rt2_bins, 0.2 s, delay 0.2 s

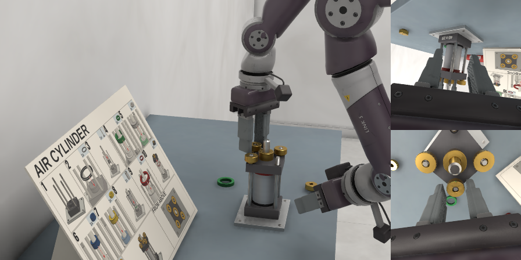R 517 -34 143, 0 1 -100, 45 89 1, 34. L 367 73 88, 66 -48 -57, 59 81 0, 42. Base. Camera 173 1162 633, 34 -87 -35, -93 -37 1

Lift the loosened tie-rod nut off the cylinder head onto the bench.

0 128 130 129 128 128 214 255 128 128 128 128 128 128 142 128 128 128
